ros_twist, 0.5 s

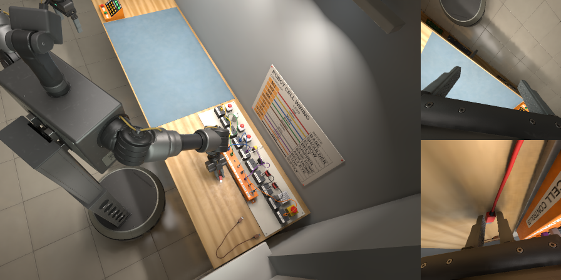R 377 -494 17, -22 -60 -77, 90 -43 8, 23. L 368 435 512, 0 0 -100, 0 100 0, 110. Base. Camera -103 -585 1360, 42 18 -89, 59 -80 11

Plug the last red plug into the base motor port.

right_twist: {linear: {x: 0.001, y: 0.002, z: 0.000}, angular: {x: -0.14, y: 0.20, z: -0.02}}
right_gripper: {position: 0.000}
left_twist: {linear: {x: 0.000, y: 0.000, z: 0.000}, angular: {x: 0.00, y: 0.00, z: 0.00}}
left_gripper: {position: 0.110}
cmd_vel: {linear: {x: 0.000, y: 0.000}, angular: {z: 0.000}}
